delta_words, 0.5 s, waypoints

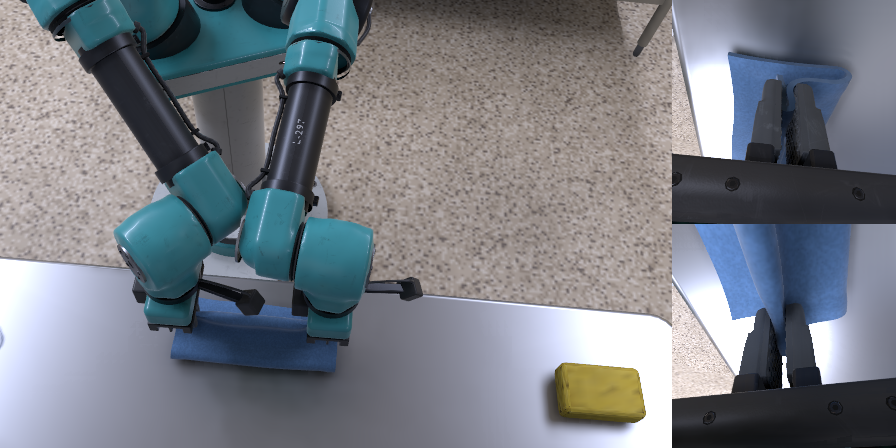R -150 845 368, 0 100 0, -6 0 -100, 8. L 44 846 357, 0 100 0, -6 0 -100, 8. Camera 1795, 6 85 52, 100 -7 0

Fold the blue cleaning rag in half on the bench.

R left 2 down 8 near 2 tipaway 0 close 2 L down 10 tipnear 1 close 1
